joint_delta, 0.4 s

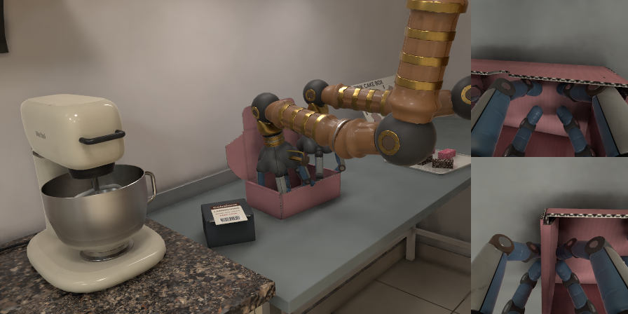R joints -79 19 69 90 -18 -96 -31, 560 -16 888, 0 0 -100, 77 64 0, 25, tips 0 -23 174, 23 3 172, 3 22 173, -21 -3 173. L joints 11 4 -18 95 13 -99 -42, 559 137 885, -3 -20 -98, -63 76 -13, 40, tips 0 30 178, 30 0 179, 0 -30 179, -30 0 178. Torso joints 606. Base. Camera -216 995 1351, 73 -63 -27, -67 -74 -8

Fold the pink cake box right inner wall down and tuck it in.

R500499500503499496500475t500513495i487494495m495484493r519503490 L503497503495504509496508t500508503i500500500m500500500r493501502 B500500500
